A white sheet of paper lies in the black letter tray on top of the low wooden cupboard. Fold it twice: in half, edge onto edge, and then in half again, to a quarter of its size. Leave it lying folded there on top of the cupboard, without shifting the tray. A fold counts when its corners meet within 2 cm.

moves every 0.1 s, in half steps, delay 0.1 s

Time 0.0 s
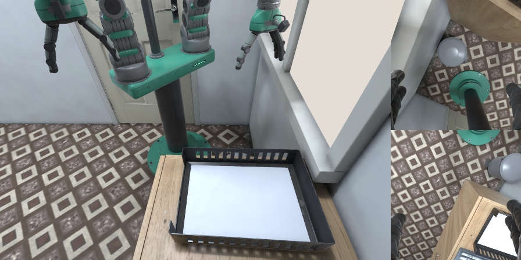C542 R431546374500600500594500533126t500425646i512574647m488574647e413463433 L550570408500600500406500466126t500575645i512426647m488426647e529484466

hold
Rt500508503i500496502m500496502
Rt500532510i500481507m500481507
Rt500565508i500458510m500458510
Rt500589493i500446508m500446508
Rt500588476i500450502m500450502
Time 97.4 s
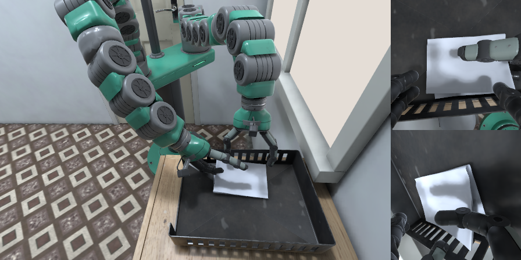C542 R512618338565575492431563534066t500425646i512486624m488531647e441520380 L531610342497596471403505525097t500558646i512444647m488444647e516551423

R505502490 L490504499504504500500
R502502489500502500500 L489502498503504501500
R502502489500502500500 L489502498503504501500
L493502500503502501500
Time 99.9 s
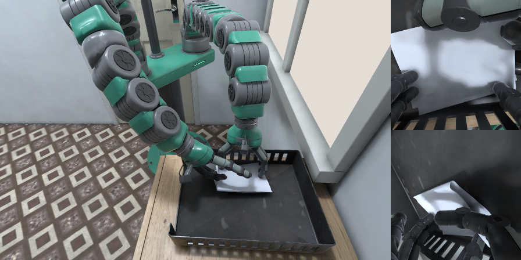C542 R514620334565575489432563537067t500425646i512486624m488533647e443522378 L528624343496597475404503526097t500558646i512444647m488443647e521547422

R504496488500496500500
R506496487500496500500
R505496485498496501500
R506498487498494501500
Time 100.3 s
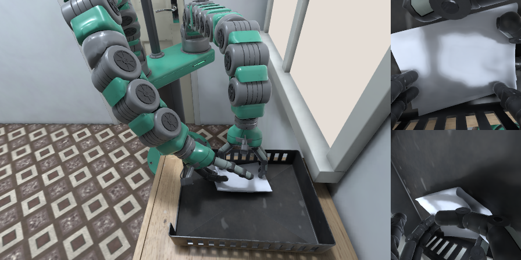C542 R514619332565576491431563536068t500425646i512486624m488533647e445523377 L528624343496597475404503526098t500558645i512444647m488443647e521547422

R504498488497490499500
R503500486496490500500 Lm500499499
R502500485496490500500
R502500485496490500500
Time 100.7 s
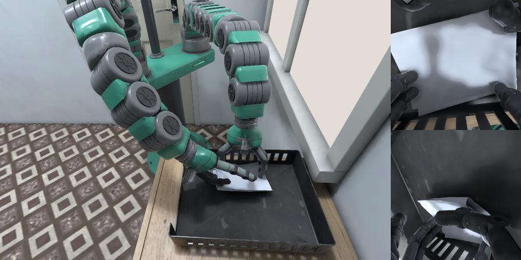C542 R515619329565576493429563531067t500425646i512486624m488533647e446524375 L528624343496597475404503526098t500558645i512444647m488443647e521547422

R502500485496490500500
R500502486497490502500 Lm500500501
R499500484496490500500
R501498483496490500500
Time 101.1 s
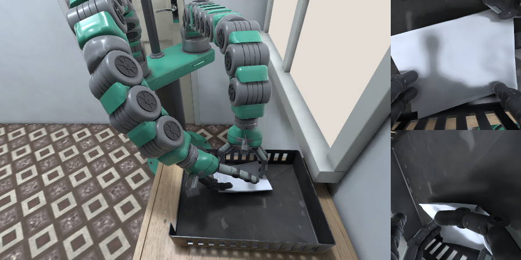C542 R516619326564576496426563523067t500425646i512486624m488532647e448526373 L528624343496597475404503526098t500558645i512444647m488442646e521547422

R501498490 Lm500501500
hold
hold
hold
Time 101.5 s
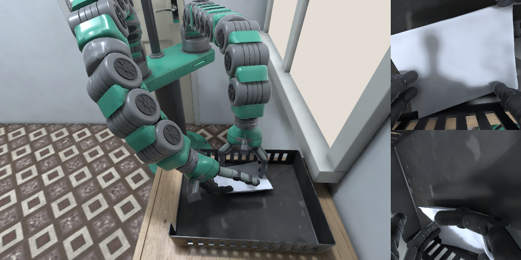C542 R515618324564576498425564519067t500425646i512486624m488531647e448527371 L528624343496597475404503526098t500558645i512444647m488443647e521547422

L500498500
L500490500t500499500
L499482498t500499500
L499480498500500500500
L501478497
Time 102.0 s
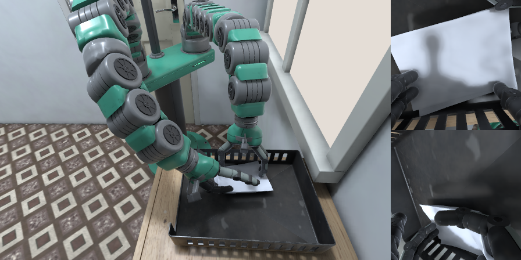C542 R516619324564576498425564519066t500425646i512486624m488531647e448527371 L528622343497597476404504527098t500558645i512444647m488443647e520547422

L502476499
L502472499497500499500
L501468497496500500500
L501464497494500502500
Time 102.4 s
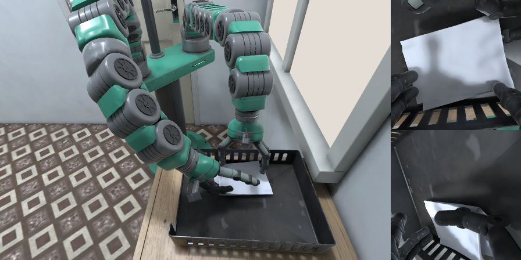C542 R516619324564576498425564519066t500425646i512486624m488531647e448527371 L528617342497597475404504527098t500558645i512444647m488443647e521544422

L501466497494500502500
L502466499494500502500
L501466497494500502500
L500476500
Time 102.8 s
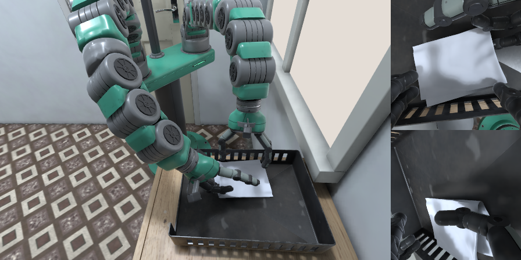C542 R516619324564576498425564519066t500425646i512486624m488531647e448527371 L528610342496595471404504526098t500558645i512444647m488443647e521538425

hold
L500502500
hold
hold
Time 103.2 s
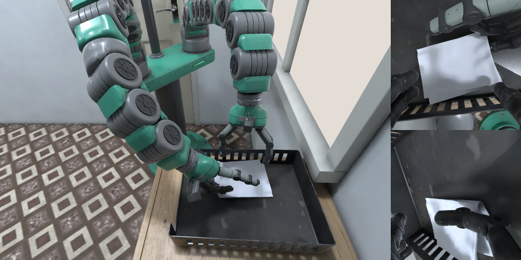C542 R516619324564576498425564519066t500425646i512486624m488531647e448527371 L528607342496595469404504526098t500558645i512444647m488443647e521535426

L500510488494490499500
L499522477488482500500
L498528475487478501500
L500530481489480502500
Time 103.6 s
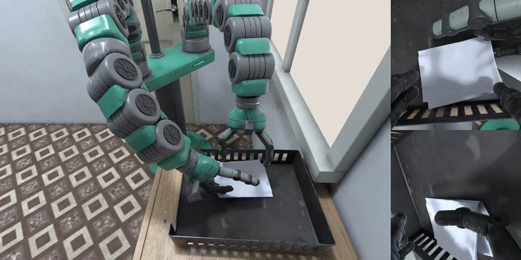C542 R516619324564576498425564519066t500425646i512486624m488531647e448527371 L528609339498594465402505520098t500558645i512444647m488443647e520536426

L499528487493488500500
L500530496
L499528498
L500526500
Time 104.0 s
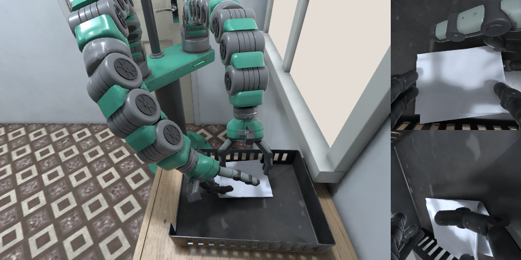C542 R516619324564576498425564519066t500425646i512486624m488531647e448527371 L528615336500592461401505511098t500558645i512444647m488443647e518538425

L501522502
L501520502
L500520500
L498520501
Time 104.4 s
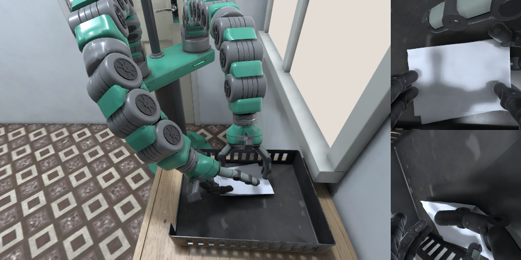C542 R516619324564576498425564519066t500425646i512486624m488531647e448527371 L528620336500592461401505511098t500558645i512444647m488443647e518540425

L498518501
L500518500t500501500
L500514500
hold
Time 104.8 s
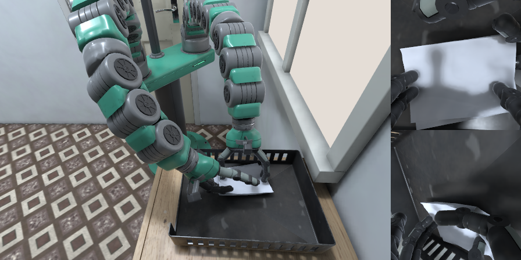C542 R516619324564576498425564519067t500425646i512486624m488532647e448527371 L528624336500592460401505511098t500558645i512444647m488443647e518542424

R501500494497494499500
R504500491496490500500
R504500488496490500500
R503500486496490500500
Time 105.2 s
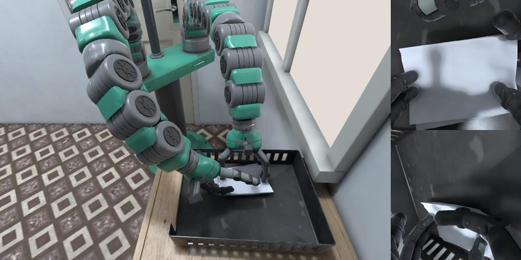C542 R516619324565576499425564515067t500425646i512486624m488532647e449528370 L528624336500592460401504511098t500558645i512444647m488443647e519542424

R503500486496490500500 Lt500500501
R504500488497492499500
R505500490497492499500
R504500488497492499500
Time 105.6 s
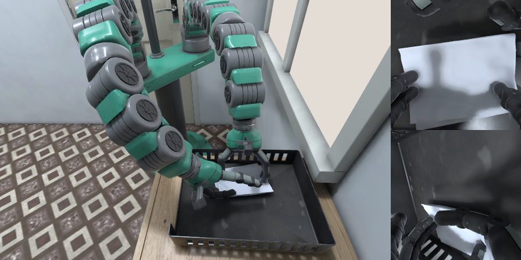C542 R517619321564577502424564508067t500425646i512486624m488532647e451530368 L528624336500592460401504511098t500558646i512444647m488443647e519542424

hold
hold
hold
L500498500
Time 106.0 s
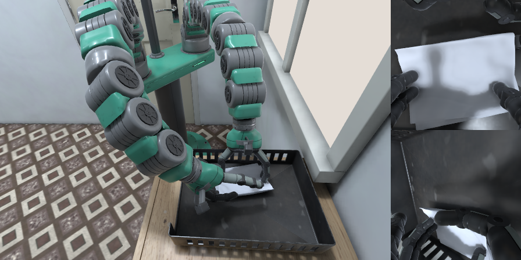C542 R517618319564577503423564505066t500425646i512486624m488532647e451532367 L528624336499592460401504511098t500558646i512444647m488443647e519542424

L500490500
L499482498t500500499
L499478498
L499476498
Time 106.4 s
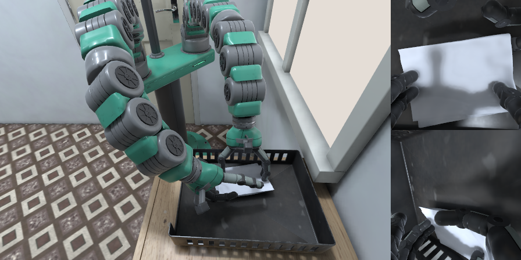C542 R517619319564576503423564505066t500425646i512486624m488531647e451532367 L528621336500592461401505511098t500558646i512444647m488443647e518541425

L501474497
L500472496497500499500
L500470496496500500500
L500470496494500502500
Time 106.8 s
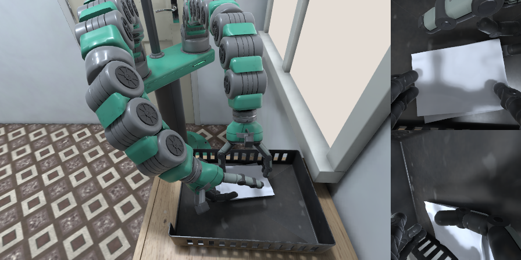C542 R517619319564576503423564505066t500425646i512486624m488531647e451532367 L527616336501591459401505511098t500558645i512444647m488443647e518538425

L500470493493500500500
L498480482487498499500
L497492476484496501500
L496502486488498500500
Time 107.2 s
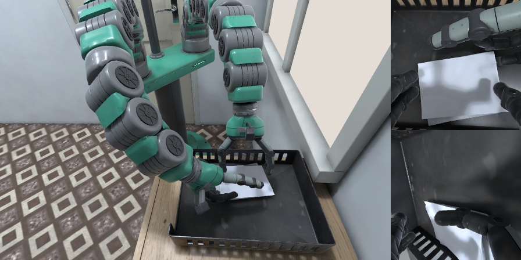C542 R517619319564576503423564505066t500425646i512486624m488531647e451532367 L527611333501588453401506509098t500558645i512444647m488443647e518534427

L498500494
hold
hold
hold
L498510501501496502500
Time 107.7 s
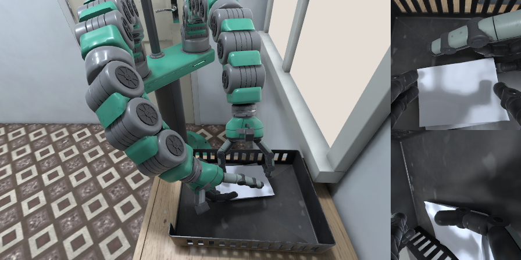C542 R517619319564576503423564505066t500425646i512486624m488531647e451532367 L527611331501586450401506509098t500558645i512444647m488443647e517534427

L496520500503494501500
L496524500504494500500
L497522499
L499520498502498499500
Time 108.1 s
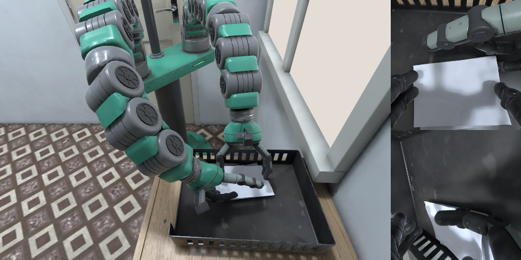C542 R517619319564576503423564505066t500425646i512486624m488531647e451532367 L526614331503587452400506505098t500558645i512444647m488443647e516536426

L499520498
L499518498503500501500
L499518498
L501518497
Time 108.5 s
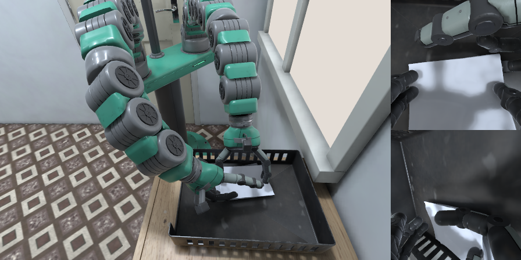C542 R517619319564576503423564505066t500425646i512486624m488531647e451532367 L526618331503588453400506505098t500558645i512444647m488443647e516540425

L500516496
L500512496
L500512496
L500512496
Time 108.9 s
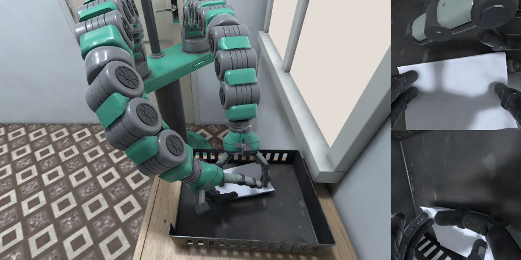C542 R517619319564576503423564505066t500425646i512486624m488531647e451532367 L526621330503588453400506505098t500558645i512444647m488443647e516543424

L500512496t500500501
L500510496
L500510496
hold
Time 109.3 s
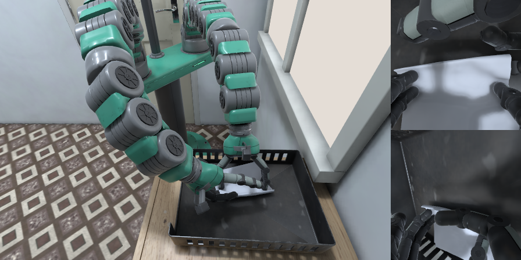C542 R517619319564576503424564505067t500425646i512486624m488532647e451532367 L526623329503588453400505505098t500558646i512444647m488443647e516545423

hold
L500500500
L500492504
L500484504
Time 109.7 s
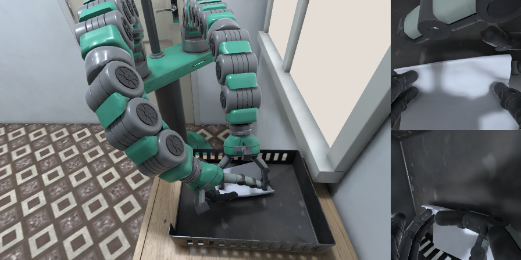C542 R517619319564576503424564505066t500425646i512486624m488531647e451532367 L526623330502588453400505505098t500558646i512444647m488443647e516545423

L500480504
L500478507
L501474509t500500499
L502472511503500501500
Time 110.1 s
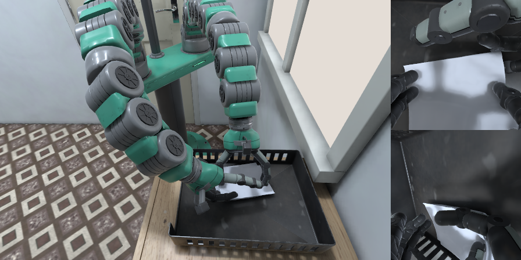C542 R517619319564576503424564505066t500425646i512486624m488531647e451532367 L526619331503588452400506505098t500558646i512444647m488443647e516541424

L505472511
L505468511503500501500
L504468510
L502480506502500499500
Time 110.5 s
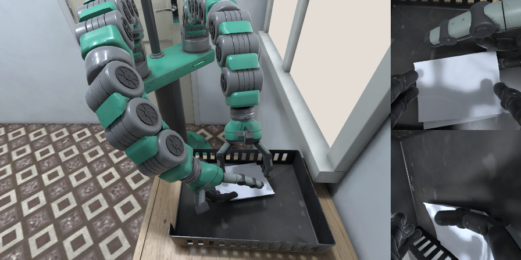C542 R517619319564576503424564505066t500425646i512486624m488531647e451532367 L527612333503589454400505505098t500558645i512444647m488443647e516536426

hold
hold
L522506498
L546512494
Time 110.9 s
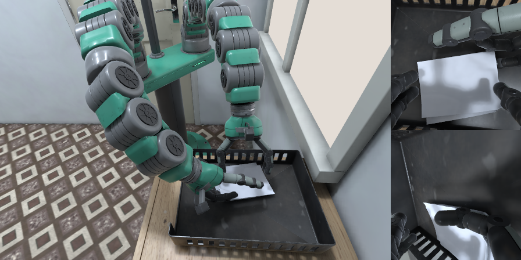C542 R517619319564576503424564505066t500425646i512486624m488531647e451532367 L527611334503589454400506505098t500558645i512444647m488443647e516534427

L557516492498500501500
L554516492
L552520493497500499500
L543524494
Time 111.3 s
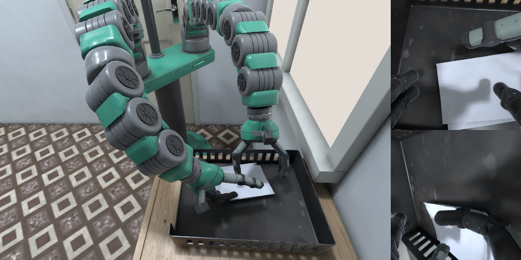C542 R517619319564576503424564505066t500425646i512486624m488531647e451532367 L539614332503589454400505505098t500558645i512444647m488443647e523539426

L526526496
L511526498
L502526499
L500524500
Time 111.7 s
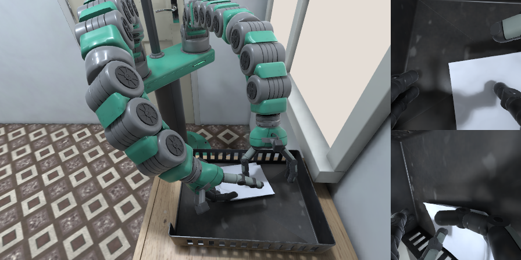C542 R517619319564576503424564505066t500425646i512486624m488531647e451532367 L543620331503588453400506505098t500558645i512444647m488443647e527545425

L501524502
L501522502
L498514501
L498506501
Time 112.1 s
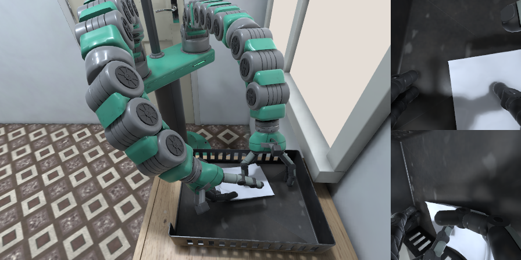C542 R517619320564576503423564505066t500425646i512486624m488531647e451532367 L544624331503588453400506505098t500558645i512444647m488443647e528547424

R493500500 Lt500500501
R487500499
R483500499
R483498499 Lt500501500
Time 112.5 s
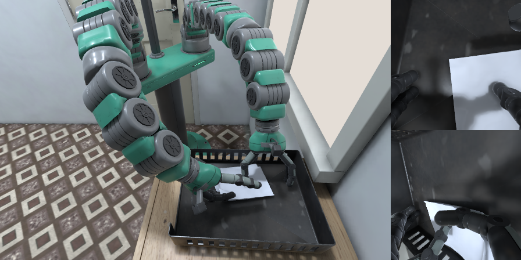C542 R515619319564576503424564505066t500425646i512486624m488531647e450532367 L544623331502588453400505505097t500558646i512444647m488443647e528547424

R482498497 Lt500501500
R479498497
R472496497
R463490498 L498504501
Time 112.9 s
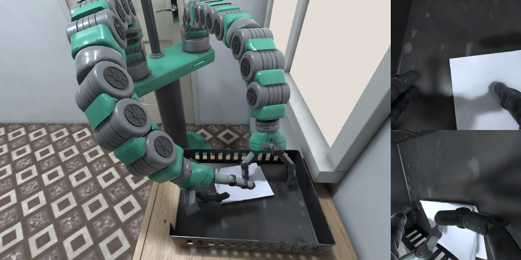C542 R511618319564576503423564505066t500425646i512486624m488531647e447531367 L544623331502588453400505505098t500558646i512444647m488443647e528547424

R457486496 L498496501
R458486498 L498486501
R473492498 L499472503
R490498499 L499466506
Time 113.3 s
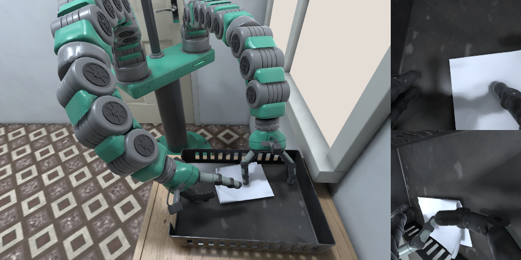C542 R503616319564576503424564505066t500425646i512486624m488531647e441529367 L543622332503588453400506505098t500558646i512444647m488443647e528546425

L499456513503502501500
L497450518504504500500
L498446523504504500500
L497450521504504500500
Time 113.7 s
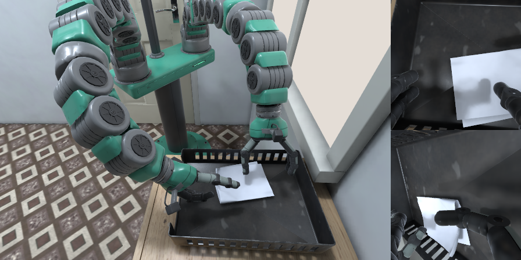C542 R502616319564576503424564505066t500425646i512486624m488531647e440528367 L543612335502589454400506507098t500558646i512444647m488443647e528539427

L499466513
L499486503503502501500
hold
hold
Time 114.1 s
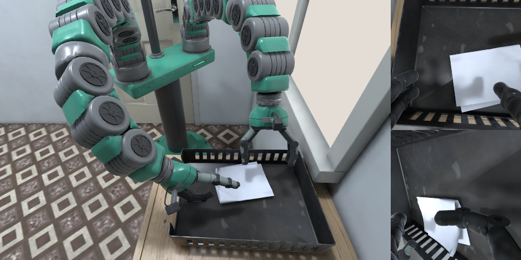C542 R502616319564576503423564505066t500425646i512486624m488531647e440528367 L543607337501590456401506509098t500558646i512444647m488443647e527533429

R505502518503500501500 L494502502
R509504537506500501500 L487502501
R513504546507500500500 L482502502503498501500
R513508546509500499500 L484502501
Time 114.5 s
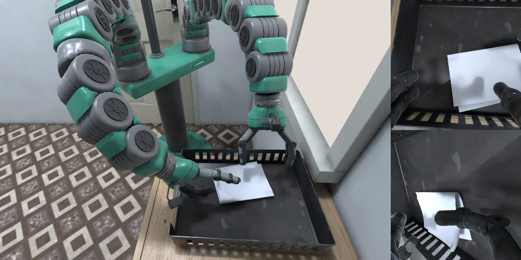C542 R504616323564577504423564506066t500425646i512486624m488531647e440527368 L541607337501590457401505509098t500558646i512444647m488443647e527533429

R512506542509500499500 L484504501503500501500
R514504536507500500500 L485504502503500501500
R517502527 L485502502
R521502515503498501500 L486502500502498499500
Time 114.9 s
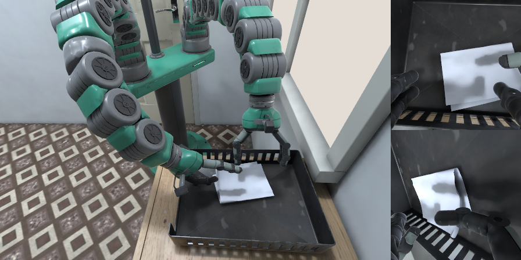C542 R507618332564576508424564510066t500425646i512486624m488531647e440525371 L537608338501591458400505508098t500558646i512444647m488443647e525533428

R522502505 L484502501
R520504502 L484504501503500501500
R520502502 L484502501503500501500
R519502500 L484502501503498501500
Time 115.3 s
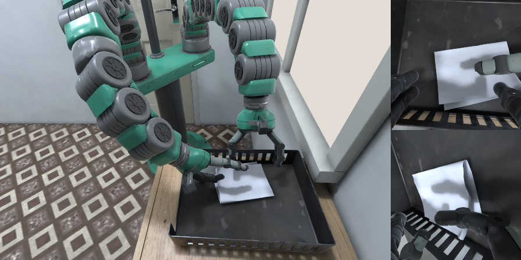C542 R511618333564576509423563510066t500425646i512486624m488531647e444526371 L534609338501592460400505507098t500558646i512444647m488443647e522533427

R516502499 L484504501
R515502498 L484504501502500499500
R517502496 L484504501503500498500
R515502493 L484502501
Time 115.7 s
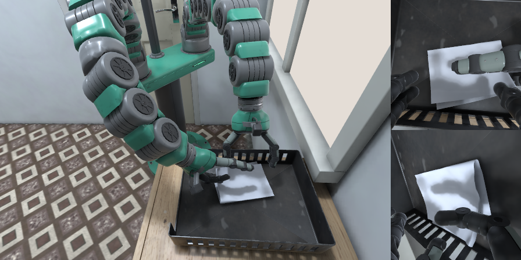C542 R515618333564576509423563510066t500425646i512486624m488531647e447526371 L531609338502592461400505507098t500558646i512444647m488443647e520533427

R511502491 L484504501503498501500
R507502489 L484504501
R505502485 L484504501503500501500
R502502485 L485504502503500501500
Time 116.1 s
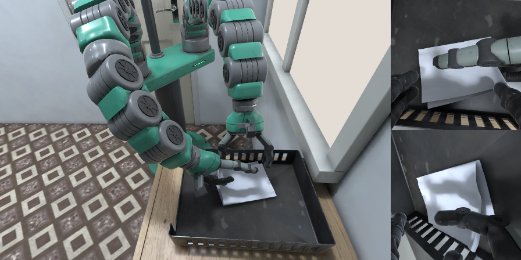C542 R517619331564576510423563510066t500425646i512486624m488531647e449528370 L528610338503593463400505506098t500558646i512444647m488443647e517534426

R502502492 L489504502
hold
R501500502
hold
